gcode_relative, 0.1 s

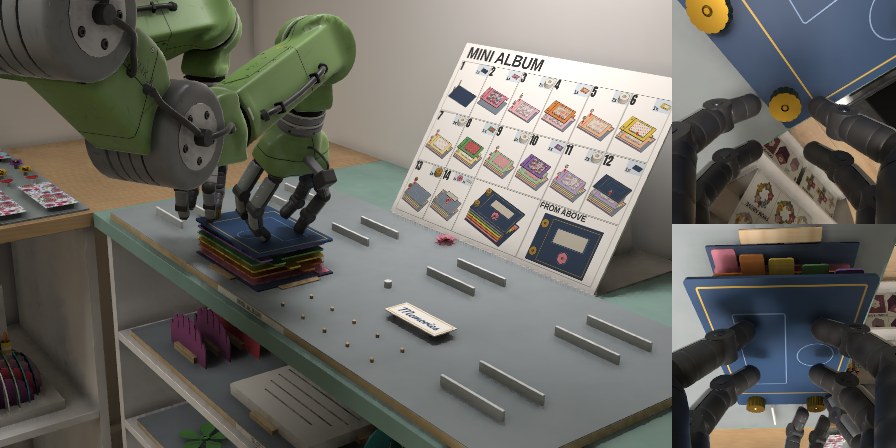R 400 62 883, 1 37 -93, -100 2 0, 36, tips 18 -26 146, 18 26 146, -18 26 147, -18 -26 147. L 353 185 880, -6 4 -100, -62 -79 0, 31, tips 18 23 146, 18 -23 146, -18 -23 147, -18 23 146. Base. Camera -225 -936 1277, 55 77 -32, 81 -58 1

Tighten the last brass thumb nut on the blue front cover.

T1 G91 G1 X0.0 Y0.0 Z0.0 A0.0 B0.0 C0.0 S38.3
T2 G91 G1 X-0.7 Y-3.5 Z-0.6 A0.0 B0.0 C11.5 S31.0
